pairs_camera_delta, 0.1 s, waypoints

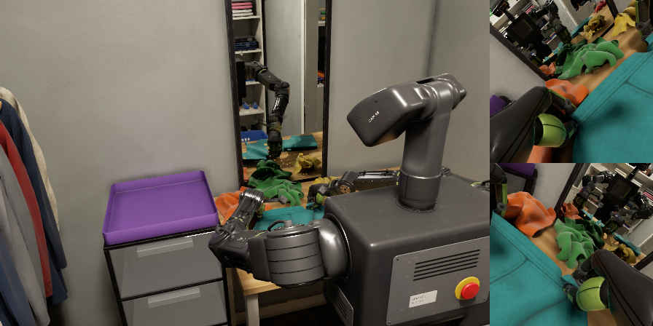R 264 174 1462, -18 82 53, -47 -55 69, 0, tips 19 48 121, 16 59 126, 3 51 124, -13 49 122, -28 51 109. L 54 206 1424, 7 78 62, -1 62 -78, 0, tips 18 -52 120, 29 -57 126, 3 -50 123, -12 -48 122, -28 -50 109. Base. Camera 1580, -6 -92 -40

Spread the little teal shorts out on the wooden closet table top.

R: position x=+0 y=+5 z=+3 rotation rx=-0.6 ry=+0.1 rz=+0.1 thumb thumb_x=+0 thumb_y=+24 thumb_z=-14 index index_x=+4 index_y=-23 index_z=-9 middle middle_x=+1 middle_y=-5 middle_z=-4 | L: position x=-4 y=+4 z=+2 rotation rx=-0.3 ry=+0.8 rz=+0.0 thumb thumb_x=+2 thumb_y=-20 thumb_z=-12 index index_x=-10 index_y=+22 index_z=-10 middle middle_x=+1 middle_y=+4 middle_z=-2 ring ring_x=+0 ring_y=-1 ring_z=+0 little little_x=+0 little_y=-1 little_z=+0 | base forward=+0 left=+0 turn_left=+0.0
